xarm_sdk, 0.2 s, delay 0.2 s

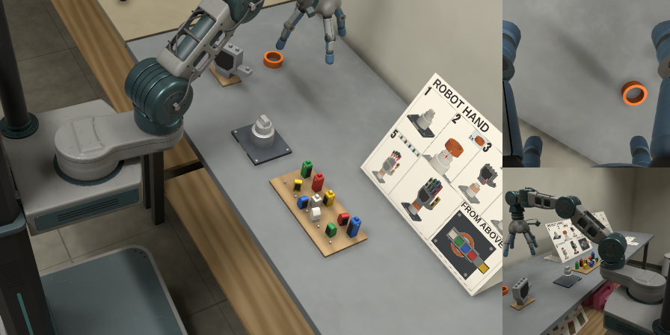R 698 126 1041, -1 0 -100, 0 100 0, 160, tips 0 -93 158, 93 0 158, 0 93 158, -93 0 158. Base. Camera -135 -1031 2044, 35 58 -73, 90 -43 9
arm.set_servo_cartesian([697.6, 125.8, 1040.6, -179.8, -0.7, 179.9])
arm.set_gripper_position(850)
arm.move_thumb(0.0, -93.3, 157.5)
arm.move_index(93.2, 0.0, 157.6)
arm.move_middle(0.0, 93.1, 157.6)
arm.move_ring(-93.2, 0.0, 157.6)
base.move(0.0, 0.0, 0.0)

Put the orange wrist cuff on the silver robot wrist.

arm.set_servo_cartesian([683.2, 268.3, 1000.2, -180.0, 0.0, 180.0])
arm.move_thumb(0.0, -93.3, 157.6)
arm.move_index(93.1, 0.0, 157.6)
arm.move_ring(-93.1, 0.0, 157.6)
